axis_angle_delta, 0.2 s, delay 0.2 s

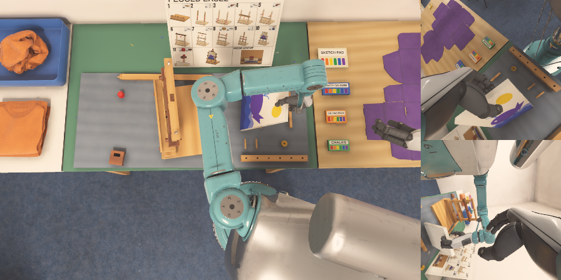R 392 -74 433, 44 62 -64, -46 77 43, 44, tips 15 17 124, 24 77 125, 6 76 125. L 438 156 214, -18 53 -83, -28 78 56, 33, tips 15 -23 125, 24 -70 125, 6 -71 125. Base. Camera 83 302 1154, 17 5 -98, 33 -94 0

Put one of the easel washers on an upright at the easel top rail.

right position: 0.0 0.0 0.0; rotation: -0.89 -0.17 -0.43 0.1; gripper: 4.4; thumb: 0.0 0.0 0.0; index: 0.0 0.1 0.0; middle: 0.0 -0.1 0.0
left position: -1.8 4.9 1.8; rotation: -0.95 -0.32 -0.01 14.0; gripper: 3.2; thumb: 0.0 -0.1 0.0; index: 0.0 -0.1 0.0; middle: 0.0 0.1 0.0
